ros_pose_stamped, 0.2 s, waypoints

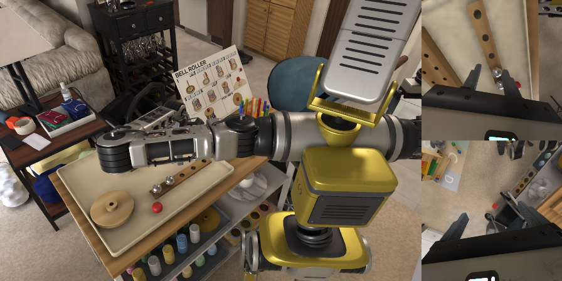R 298 -358 294, 0 0 -100, 0 100 0, 110. L 237 418 123, 1 0 -100, -97 -22 -1, 46. Base. Camera -483 281 858, 74 2 -67, 3 -100 0
right_pose: {position: {x: 0.2978, y: -0.3583, z: 0.2943}, orientation: {x: 0.000, y: 1.000, z: 0.000, w: 0.000}}
right_gripper: {position: 0.1100}
left_pose: {position: {x: 0.2373, y: 0.4179, z: 0.1228}, orientation: {x: -0.782, y: 0.623, z: -0.002, w: 0.002}}
left_gripper: {position: 0.0457}
base: {forward: 0.0000, left: 0.0000, turn_left: 0.000}

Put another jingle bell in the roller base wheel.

right_pose: {position: {x: 0.2977, y: -0.3584, z: 0.2939}, orientation: {x: 0.000, y: 1.000, z: 0.000, w: 0.000}}
left_pose: {position: {x: 0.2096, y: 0.4431, z: 0.1007}, orientation: {x: -0.788, y: 0.616, z: 0.001, w: -0.001}}
base: {forward: -0.0001, left: 0.0000, turn_left: 0.000}
